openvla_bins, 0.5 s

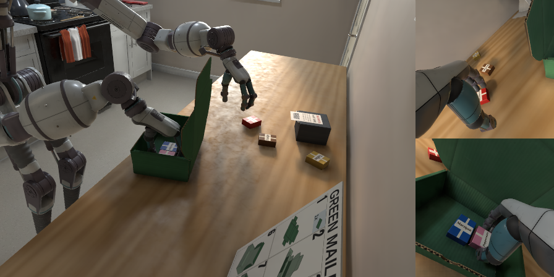R -131 53 918, -3 86 52, 99 12 -13, 45, tips 21 24 153, 30 89 155, 6 89 154. L 107 -145 1163, -5 87 50, -72 -38 59, 79, tips 21 -8 153, 30 -107 155, 6 -108 154. Base. Camera 1416, 7 -85 -52

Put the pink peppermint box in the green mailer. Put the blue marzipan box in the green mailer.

128 131 130 128 128 128 64 128 128 128 128 128 128 128 128 128 176 165 136 128 150 141 170 128 128 128 128 128 128 128 128 128 128 128 128
